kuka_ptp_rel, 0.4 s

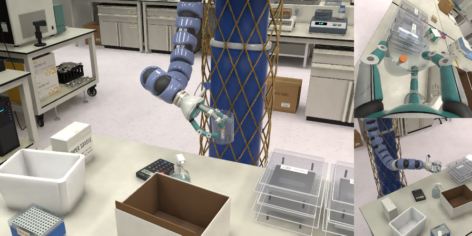R joints -1 11 -2 23 59 -32 37, 773 154 231, 15 89 -42, 99 -17 0, 66, tips 0 -66 151, 23 18 149, -23 18 149. Torso joints 729. Camera 1831 458 774, -83 -36 -42, -39 92 -1

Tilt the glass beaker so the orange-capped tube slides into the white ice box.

PTP_REL {A1 1.17, A2 0.16, A3 -0.01, A4 0.21, A5 0.26, A6 -0.26, A7 1.11}
GRIP(51.3)
